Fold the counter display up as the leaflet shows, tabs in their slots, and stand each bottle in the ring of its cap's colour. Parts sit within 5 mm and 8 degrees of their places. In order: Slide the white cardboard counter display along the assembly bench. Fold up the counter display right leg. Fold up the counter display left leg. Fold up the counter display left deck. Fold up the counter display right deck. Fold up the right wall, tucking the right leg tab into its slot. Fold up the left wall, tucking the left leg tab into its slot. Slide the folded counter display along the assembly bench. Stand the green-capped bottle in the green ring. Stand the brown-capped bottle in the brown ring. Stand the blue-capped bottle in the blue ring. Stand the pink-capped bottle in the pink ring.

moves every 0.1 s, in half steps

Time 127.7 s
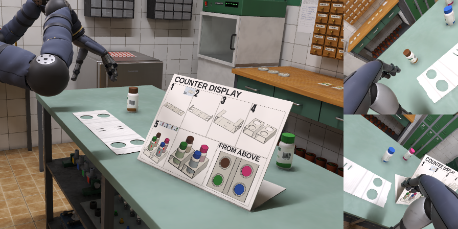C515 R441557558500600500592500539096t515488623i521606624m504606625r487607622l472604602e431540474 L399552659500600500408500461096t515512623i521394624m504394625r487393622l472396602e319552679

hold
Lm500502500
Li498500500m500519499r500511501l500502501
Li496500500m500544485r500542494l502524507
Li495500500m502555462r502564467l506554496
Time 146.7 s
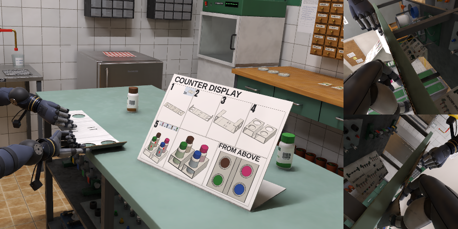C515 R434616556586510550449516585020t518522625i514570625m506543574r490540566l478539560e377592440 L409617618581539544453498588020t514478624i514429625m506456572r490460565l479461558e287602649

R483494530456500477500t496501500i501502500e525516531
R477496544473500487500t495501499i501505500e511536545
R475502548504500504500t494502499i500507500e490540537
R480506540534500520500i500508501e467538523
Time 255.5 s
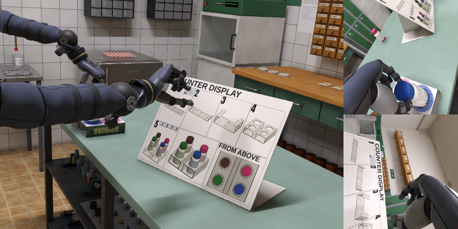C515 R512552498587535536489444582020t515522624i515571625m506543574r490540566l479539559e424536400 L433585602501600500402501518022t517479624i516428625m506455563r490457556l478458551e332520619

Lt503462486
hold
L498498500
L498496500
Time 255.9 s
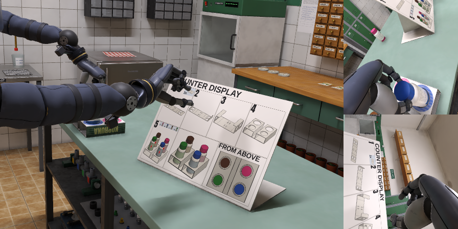C515 R511552499587535536489444582020t515522624i515571625m506543574r490540566l479539559e424536400 L433585602500600500402500518022t517479624i516428625m506455563r490457556l478458551e332520619

hold
hold
hold
R504500500 L498516500
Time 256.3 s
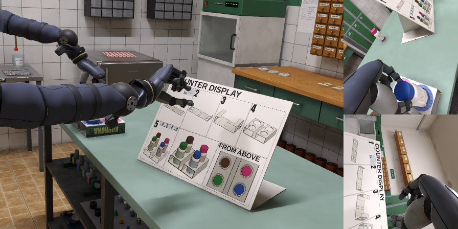C515 R512552499587535536489444582020t515522624i515571625m506543574r490540566l479539559e424536400 L432585602500600500402500518022t517479624i516428625m506455563r490457556l478458551e332519619

R506500501 L498532502
R506500501 L498538504
L499532506t501471491i503529491
L498522504t500490498i501510498
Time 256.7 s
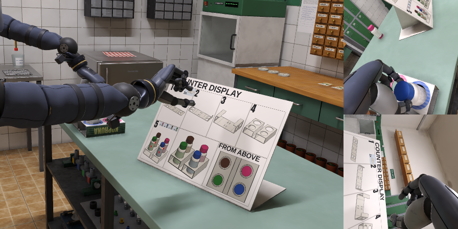C515 R513552499587535536489444582020t515522624i515571625m506543574r490540566l479539559e425535400 L432593603500600500402500518023t517479624i515428625m506455563r490457556l478458551e333522618

Lt500501500i500499500
L496504500t500502500i501498500
R500500502 Lt500503500i501497500
Lt500504500i501497500
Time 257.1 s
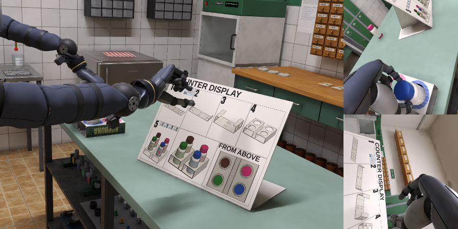C515 R513552499587535536489444582020t515522624i515571625m506543574r490540566l479539559e425535400 L432593603500600500402500518027t517482624i516424625m506455563r490457556l478458551e333522618

Lt499512500i500489500m500501505r500502504l500501504
Lt498509500m500501506r500501503l500501503
Li499494500m500500506r500502507l501502506
Lt499501500i499500500m500500506r500500504l500500503
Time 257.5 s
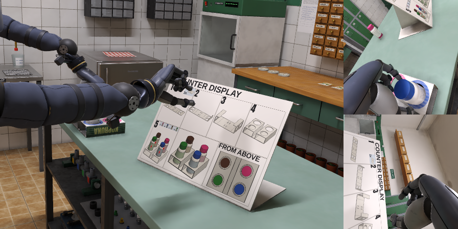C515 R512552499587535536489444582020t515522624i515571625m506543574r490540566l479539559e425535400 L432593603500600500402500518041t515491624i515414625m506456569r490459561l478460556e333522618

Lm500500506r500500504l500500503
Lt500499500r500500502l500500502
L500498500r500500502
L498496500
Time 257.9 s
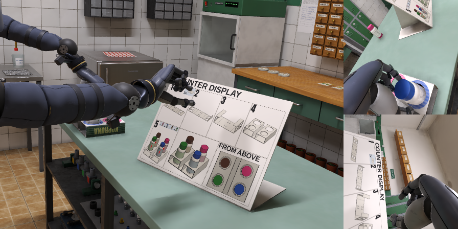C515 R513552499587535536489444582020t515522624i515571625m506543574r490540566l479539559e425535400 L432593603500600500402500518040t515491624i515416625m506456574r490459564l478460558e332522618

L498486500r500501502l501500501
L500446500
L506410503500498500500
L528416521500490500500l500501501
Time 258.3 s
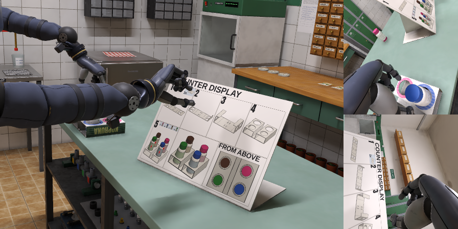C515 R512552499587535536488444582020t515522624i515571625m506543574r490540566l479539559e425535400 L433580604501600500401500517040t515491624i515416625m506456574r490460566l479460559e331517620

L556446542500480502500
L584478563500470502500
L600500579500464500500
L608506585500462500500
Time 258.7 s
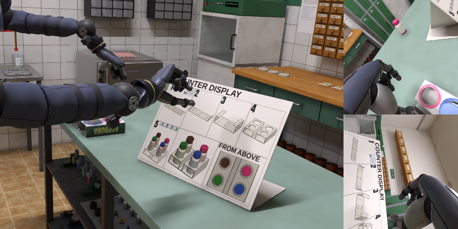C515 R512552499587535536489444582020t515522624i515571625m506543574r490540566l479539559e425535400 L448576616500600500400500498040t515491624i515416625m506456574r490460566l479461560e345522623

L608504585500460500500
L606504581500460498500
L604508579502460498500
L606510579502460498500
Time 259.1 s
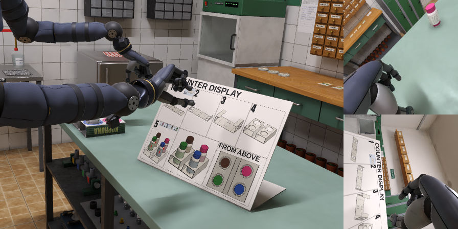C515 R512552499587535536489444582020t515522624i515571625m506543574r490540566l479539559e425535400 L473577636499600499406499465040t515491624i515416625m506456574r490460566l479461560e368531619

L608512581502460498500
R500500500500498500500 L606510581502462498500
R500500500 L599506575502464500500
L562502547502476500500
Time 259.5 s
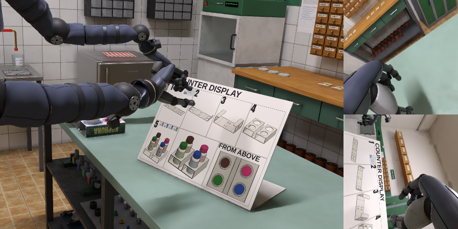C515 R513553499586535536488444582020t515522624i515571625m506543574r490540566l479539559e425535400 L495579652499600499419499442039t515491624i515416625m506456574r490460566l479461560e397530613

L523500514
L500502502
hold
hold
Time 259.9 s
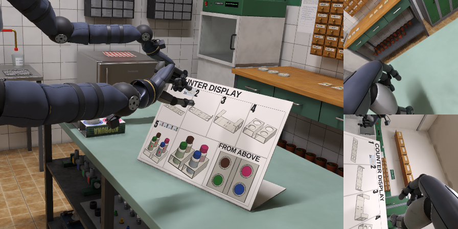C515 R512552499586535536488444582020t515522624i515571625m506543574r490540566l479539559e425535400 L496579653500600500420500440040t515491624i515416625m506456574r490460566l479461560e401528611

hold
hold
L502500498
R502500500 L502500498
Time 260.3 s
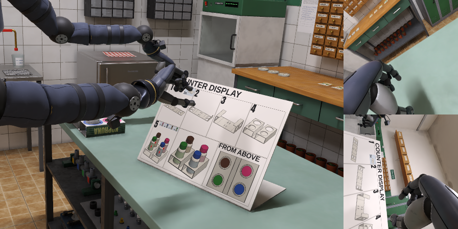C515 R513553499586535536488444582020t515522624i515571625m506543574r490540566l479539559e425535400 L496579653500600500420500440040t515491624i515416625m506456574r490460566l479461560e401528611

hold
R500500500
hold
hold
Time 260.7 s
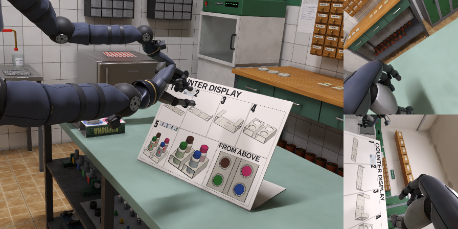C515 R513553499586535536488444582020t515522624i515571625m506543574r490540566l479539559e426534400 L497579653500600500420500440040t515491624i515416625m506456574r490460566l479461560e401528611

B502500497
B507500485
B515500467
L506502497 B524499450
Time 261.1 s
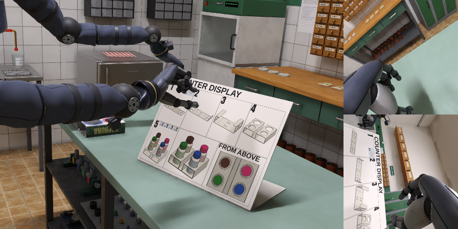C515 R516552491589534531493444583020t515522624i515571625m506543574r490540566l479539559e424534398 L509579645500600500416500445040t515491624i515416625m506456574r490460566l479461560e409528610

R509506495 L511502495 B530498439
R509506493 L511502493 B532498433
L505500494 B532498435
B529498441
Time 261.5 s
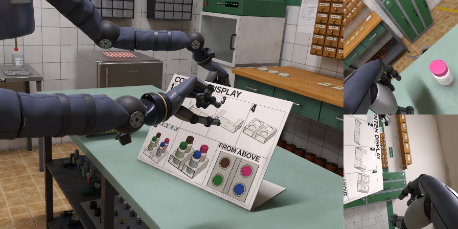C515 R527553461593535514509444582020t515522624i515571625m506543574r490540566l479539559e418534389 L550579614499600500407499463040t515491624i515416625m506456574r490460566l479461560e442528600

B523499452
L494498503 B516499468
R496496504 B508500485
R497496506 L495500508
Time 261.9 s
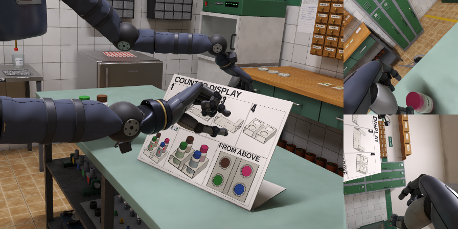C515 R528553448594535506516444581020t515522624i515571625m506543574r490540566l479539559e413534384 L564579599499600500404499470040t515491624i515416625m506456574r490460566l479461560e460528592

hold
hold
R500500500 L498498500
hold
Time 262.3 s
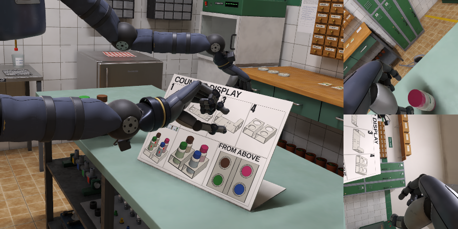C515 R528552450594535506515444581020t515522624i515571625m506543574r490540566l479539559e413534385 L563579600500600500405500470040t515491624i515416625m506456574r490460566l479461560e459528592

R502502498 L502500498
hold
hold
hold
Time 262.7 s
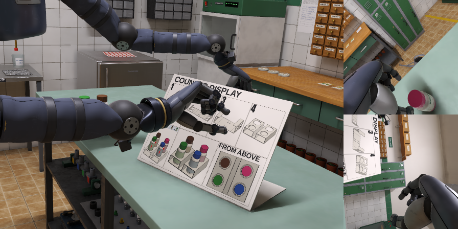C515 R528553450594535506515444581020t515522624i515571625m506543574r490540566l479539559e413534385 L563579600500600500405500470040t515491624i515416625m506456574r490460566l479461560e459528592

L492528497i500501500
L489558493t500493500i501507500m500500499r500500499l500500499
L489570493t500497500i500504500m500500501r499500500l500499500
L494558497t500491500i501509500m500500499r500500499l500499499
